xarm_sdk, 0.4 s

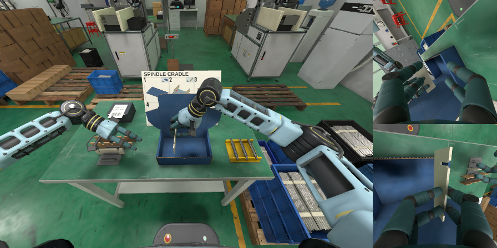R 458 32 153, 5 45 -89, -2 89 45, 0, tips 19 6 124, 19 20 133, -19 20 133, -19 8 117. L 408 198 148, -19 -82 -55, 51 40 -76, 44, tips 19 30 131, 19 -30 131, -19 -30 131, -19 30 131. Base. Head 0 47. Camera 133 1 552, 68 0 -73, 0 -100 0
right.set_servo_cartesian([458.0, 31.8, 153.2, 153.2, 3.0, 179.8])
right.set_gripper_position(0)
right.move_thumb(18.6, 6.0, 124.0)
right.move_index(18.6, 20.1, 133.1)
right.move_middle(-18.6, 19.6, 132.9)
right.move_ring(-18.6, 8.1, 117.1)
left.set_servo_cartesian([407.7, 198.2, 147.7, -125.8, 20.2, 153.2])
left.set_gripper_position(337)
left.move_thumb(18.6, 30.3, 131.2)
left.move_index(18.6, -30.3, 131.2)
left.move_middle(-18.6, -29.9, 131.0)
left.move_ring(-18.6, 30.1, 130.9)
base.move(0.0, 0.0, 0.0)
head.move(-0.1, 46.9)

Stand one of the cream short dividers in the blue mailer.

right.set_servo_cartesian([471.7, 68.4, 116.8, 153.8, 3.4, 180.3])
right.move_thumb(18.6, 6.7, 124.1)
right.move_index(18.6, 15.4, 131.6)
right.move_middle(-18.6, 15.7, 131.7)
right.move_ring(-18.6, 11.5, 114.6)
left.set_servo_cartesian([413.5, 232.4, 143.8, -144.9, 22.3, 137.2])
left.set_gripper_position(341)
left.move_thumb(18.6, 31.0, 130.9)
left.move_index(18.6, -30.6, 131.2)
left.move_middle(-18.6, -30.6, 131.2)
left.move_ring(-18.6, 30.8, 131.2)
base.move(-0.2, 0.0, 0.0)
